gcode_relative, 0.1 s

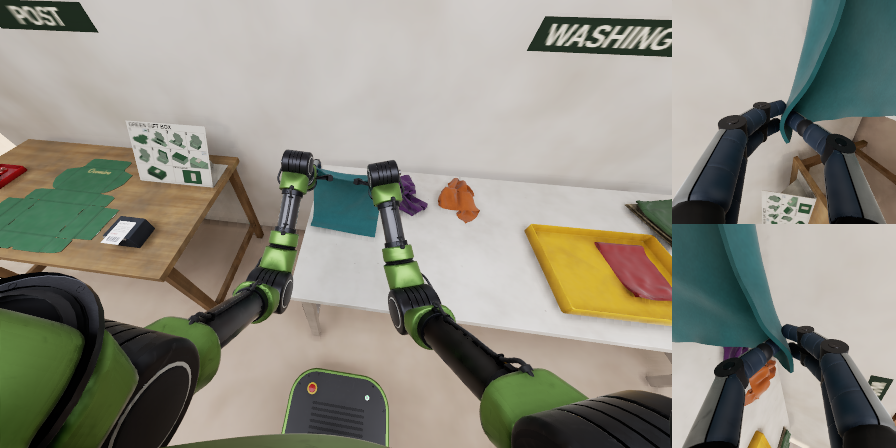R 786 -58 296, 92 -6 -39, 39 -3 92, 0, tips 0 -8 146, 12 6 148, -12 8 148. L 794 184 300, 92 -3 -40, -40 2 -92, 0, tips 0 10 146, 12 -6 148, -12 -8 148. Base. Head 8 52. Camera 110 11 861, 61 9 -79, 14 -99 0

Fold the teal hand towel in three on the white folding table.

T1 G91 G1 X3.9 Y0.4 Z-4.9
T2 G91 G1 X4.2 Y-0.5 Z-4.9 A-0.1 B0.5 C0.0 S0.0
